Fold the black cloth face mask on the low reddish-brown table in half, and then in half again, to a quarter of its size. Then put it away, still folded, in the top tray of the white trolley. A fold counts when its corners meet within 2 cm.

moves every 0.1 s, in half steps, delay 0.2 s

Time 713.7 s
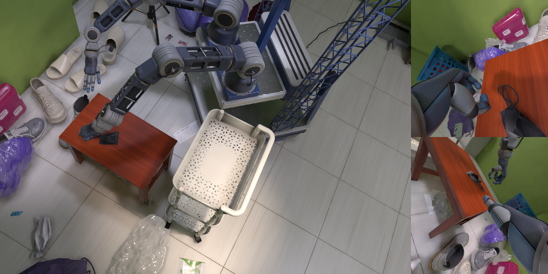C564 R421861482501599489492490401027t547587562i522622580m504631584r486619585e481785554 L426858406500600500596500526007t514475590i515446592m506464562r492466556e503761446

L482538506500466498500t500500501i500499500m500500501r500500501
L484534508500468500500
L488526505500480500500i500499500
L495520503
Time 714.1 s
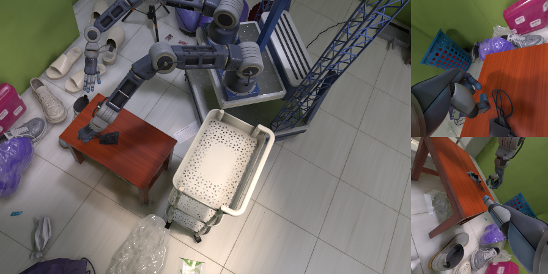C564 R421861482501599489492490401027t547587562i522622580m504631584r486619585e481785554 L422866407502600501587498549005t515474590i515448591m506464562r492466556e498775458

L500516500r500500499
L500516500
L500512500
L502510500
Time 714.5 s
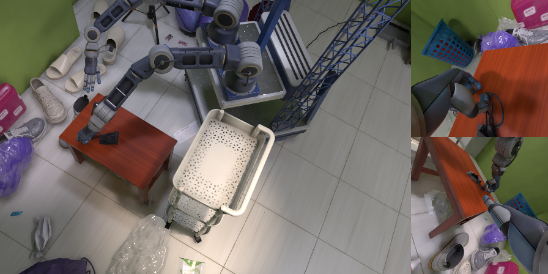C564 R421861482501599489492490401027t547587562i522622580m504631584r486619585e481785554 L421871408502600501584498554006t515474591i515447591m506464563r492466556e498781460

hold
Lt500499500
Rr500499500
Rr500502497
Lt500498500i500504500
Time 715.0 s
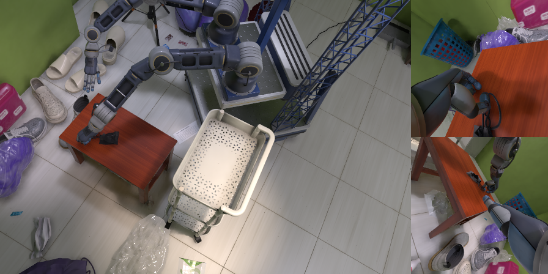C564 R421861482501599489492490401027t547587562i522622580m504631584r486619585e481785554 L421872408502600501584498554006t514475590i515447591m506464563r492466555e498781459

Lt500501500
L502502499i500504500
L502500499i500504501
Li500504501
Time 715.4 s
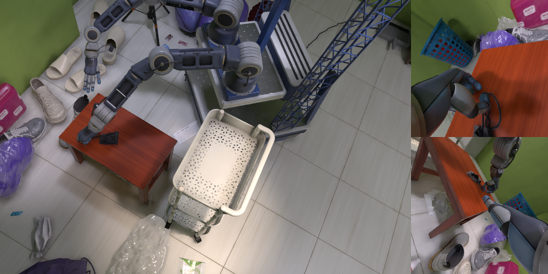C564 R421861482501599489492490401027t547587562i522622580m504631584r486619586e481785554 L420872408502600501584498554005t515475590i515451591m506464563r492466555e498781459

Li501505500
Li501505500
Li501505499
Li501504499
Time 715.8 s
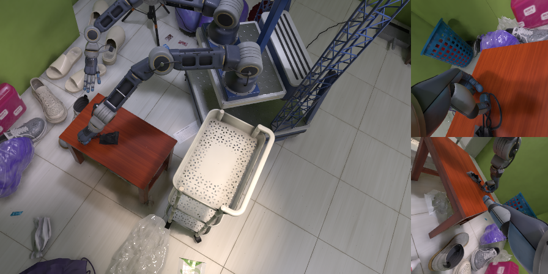C564 R421861482501599489492490401027t547587562i522622580m504631584r486619585e481785554 L420872407502600501584498554003t515475590i516456592m506464563r492466555e498781459

Lt500498500i500501499m500500499
Lt500495499i500503498m500500498r500500498
L502502500t500496501i500502500m499500500r500500501
Lt500495501r500500501
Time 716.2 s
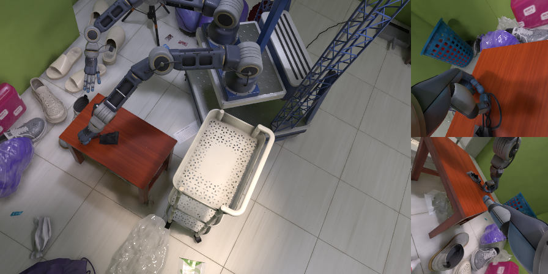C564 R421861482501599489492490401027t547587562i522622580m504631584r486619585e481785554 L421872407502600501584498554000t515474589i517460590m506464562r492466555e498781459

L502500500t500499501m500500501
Lt500495499i500504497m500500499r500500499
Lt500495498i501505496m500500497r500500497
hold
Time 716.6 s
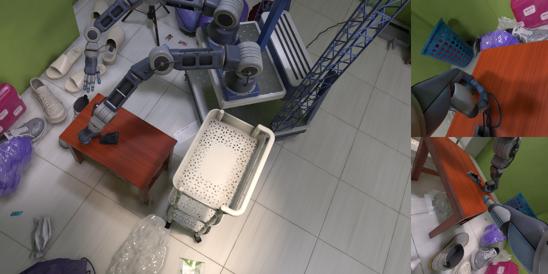C564 R421861482501599489492490401027t547587562i522622580m504631584r486619585e481785554 L421872407502600501584498554000t515472590i518461591m505464562r492466555e498781459

Li499504497m500500497r500500498
L502500500m500500497r500500498
Lr500500498
Rr500499500 Lm500500497r500500498
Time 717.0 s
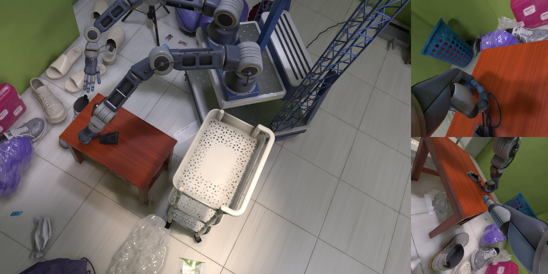C564 R421861482501599489492490401027t547587562i522622580m504631584r486619585e481785554 L421872408502600501584498554000t515472590i517461591m505464558r492466552e498781459

Rr499502497 Lr500500498
Lr500499498
L502498500m500499498
L502496500
Rr500503496 L501492502r500499499
L501488502
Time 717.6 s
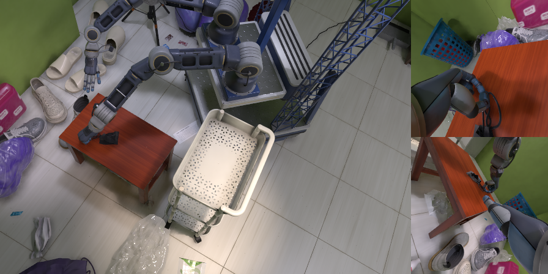C564 R421861482501599489492490401027t547587562i522622580m504631584r485619586e481785554 L421872408502600501584498554000t515472590i517461591m505463554r492465549e498781459

L503484503500498502500
L503482505
L501482504
L503486503
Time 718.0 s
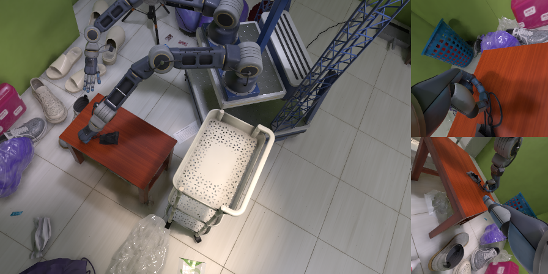C564 R421861482501599489492490401027t547587562i522622580m504631584r485619585e481785554 L421870408501600501584499554000t515472590i517461591m505463554r492464548e498778461

L501490502
hold
L502496499
Rr500499500
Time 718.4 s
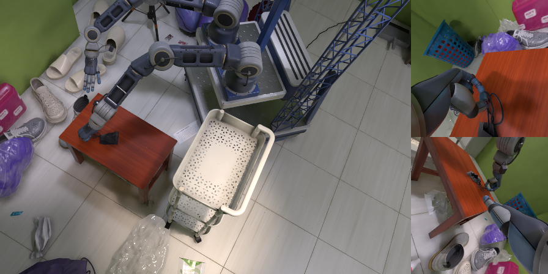C564 R421861482501599489492490401027t547587562i522622580m504631584r485619585e481785554 L421868409501600501584499554000t515472590i517461591m505463554r492464548e498776461

Rr500502497
L502496500498502500500
L508486502499508498500
L513474505500516498500
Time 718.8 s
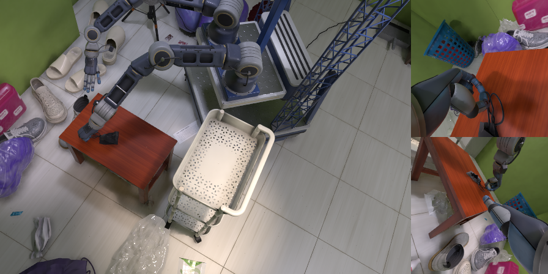C564 R421861482501599489492490401027t547587562i522622580m504631584r486618587e481785554 L421867409501600501584499554000t515472590i517461591m505463554r492464548e498776461

L519462507502526499500
L523454508502532499500
L527452507500530498500
L531454507500528498500
